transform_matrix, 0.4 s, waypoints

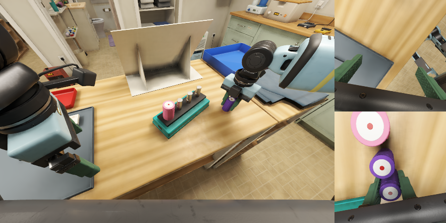R 544 -265 27, 0 0 -100, -75 -66 0, 31. L 307 185 147, 0 0 -100, -75 -66 0, 110. Base. Head 0 51. Camera 215 0 384, 63 0 -77, 0 -100 0
right matrix: 0.663 -0.748 0.005 0.544 -0.748 -0.663 0.001 -0.265 0.002 -0.004 -1.000 0.027; gripper: 0.031
left matrix: 0.664 -0.748 -0.003 0.307 -0.748 -0.664 0.003 0.185 -0.004 0.001 -1.000 0.147; gripper: 0.110
base: 0.000 0.000 0.000
head: 0.000 0.885

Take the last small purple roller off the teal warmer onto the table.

right gripper: 0.048
left matrix: 0.664 -0.748 -0.004 0.307 -0.748 -0.664 0.003 0.184 -0.004 0.001 -1.000 0.147
